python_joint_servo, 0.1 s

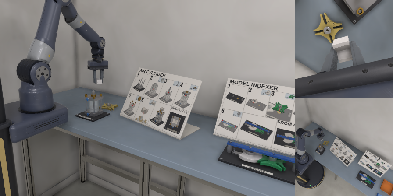R joints 2 29 97 0 54 -66, 467 -14 174, 0 0 -100, -90 44 0, 29. Torso joints 581. Base. Camera -620 -979 523, 83 47 -30, 51 -86 5
arm.servo_j([0.038, 0.506, 1.690, 0.007, 0.941, -1.159])
arm.gripper.move(0.029)
torso.move(0.581)
base.move(0.000, 0.000, 0.000)

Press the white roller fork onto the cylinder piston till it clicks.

arm.servo_j([0.121, 0.363, 1.840, -0.001, 0.943, -1.473])
arm.gripper.move(0.018)
